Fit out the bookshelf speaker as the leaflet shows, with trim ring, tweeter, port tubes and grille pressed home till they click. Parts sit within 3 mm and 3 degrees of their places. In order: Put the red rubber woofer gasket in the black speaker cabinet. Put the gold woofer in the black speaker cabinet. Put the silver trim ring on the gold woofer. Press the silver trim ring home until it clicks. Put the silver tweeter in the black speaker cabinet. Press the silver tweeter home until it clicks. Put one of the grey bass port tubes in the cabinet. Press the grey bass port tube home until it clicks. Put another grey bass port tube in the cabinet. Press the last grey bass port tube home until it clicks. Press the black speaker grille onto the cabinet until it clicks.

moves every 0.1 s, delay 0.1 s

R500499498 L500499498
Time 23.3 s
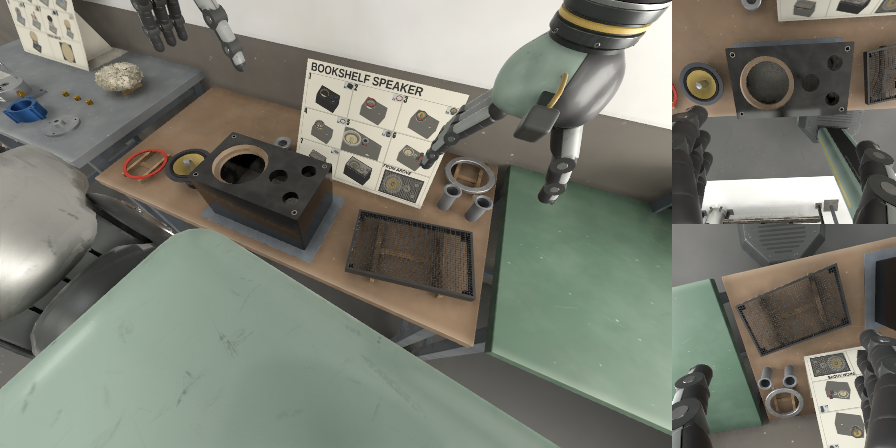C558 R548558310500600500415500552126t500425645i523574647m500574647r477574647e594486251 L448542357500600500585500448126t500576645i523426647m500426647r477426647e409475292

B500503501
B502513503
B503525506
R497500502 B505537510
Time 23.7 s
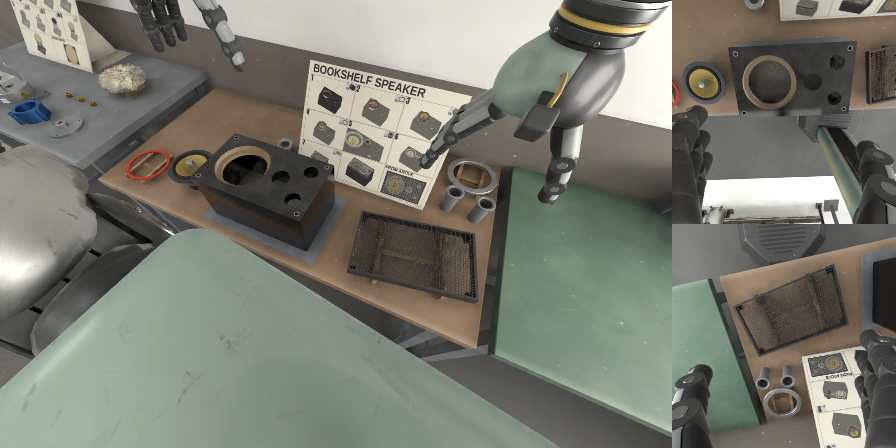C557 R548558310499600500415499552126t500425645i523574647m500574647r477574647e592486252 L447541357499600500585501448126t500576645i523426647m500426647r477426647e407475293

B506546512
B506553514
B506557515
B507559516
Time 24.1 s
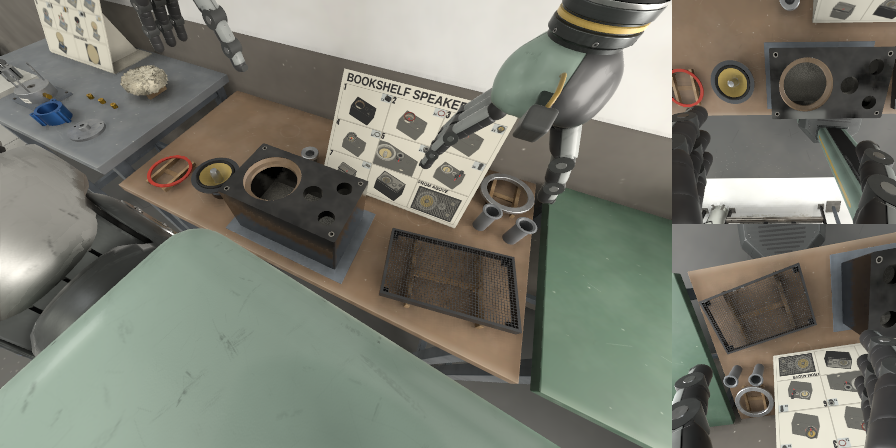C558 R548558310500600500415500552126t500425645i523574647m500574647r477574647e596486248 L447542357500600500585500448126t500576645i523426647m500426647r477426647e412475290

B507557515
B506553514
B505545512
B505536510
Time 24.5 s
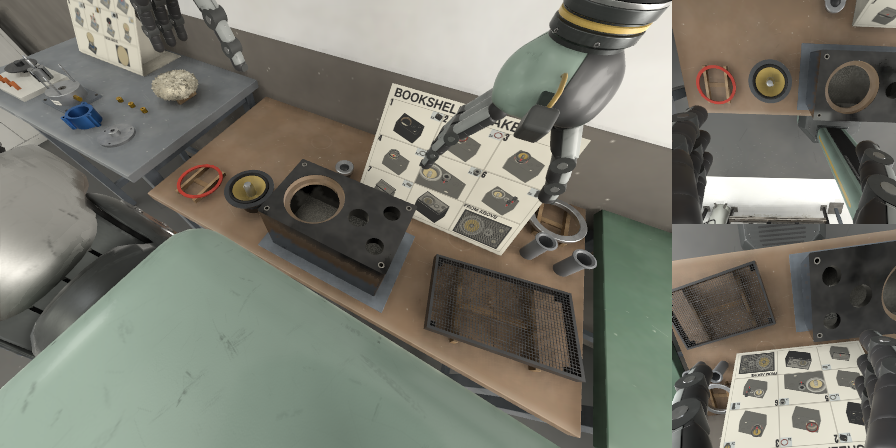C558 R548558309500600499415500552126t500425645i523574647m500574647r477574647e597486248 L448542356500600500585500448126t500576645i523426647m500426647r477426647e412475289

B503525506
B501513503
L503498497
hold
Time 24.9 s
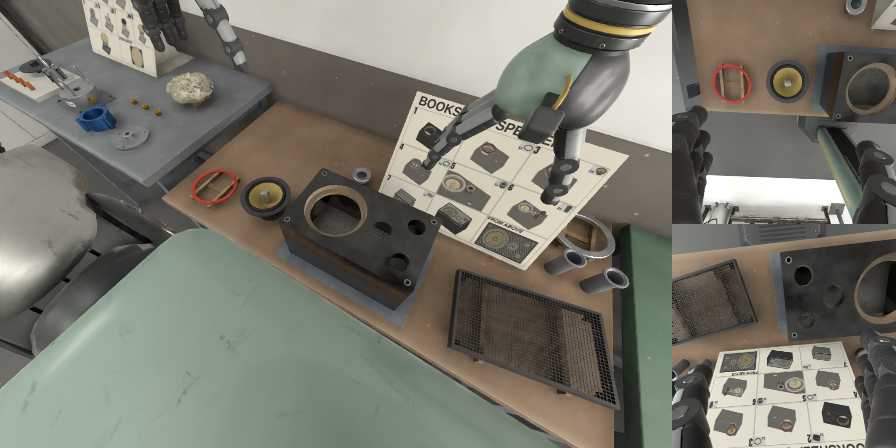C558 R549558309500600500415500552126t500425645i523574647m500574647r477574647e595486249 L448542356500600500585500448126t500576645i523426647m500426647r477426647e410475291

hold
hold
hold
hold
